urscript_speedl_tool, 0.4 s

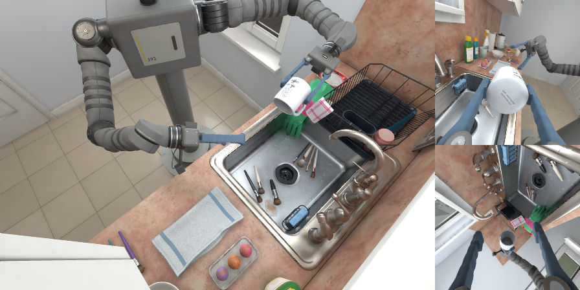R 29 590 327, 92 36 14, -39 82 43, 117. L 253 565 499, -66 29 -69, -74 -10 67, 83. Camera 1745, -2 89 46, 100 2 0

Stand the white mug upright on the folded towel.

speedl(in_tool([-0.127, -0.017, 0.124, 0.17, -0.49, -0.09]), a=5) # right
rq_move(3) # right
speedl(in_tool([0.021, 0.058, 0.096, -0.20, 0.50, 0.21]), a=5) # left
rq_move(105) # left
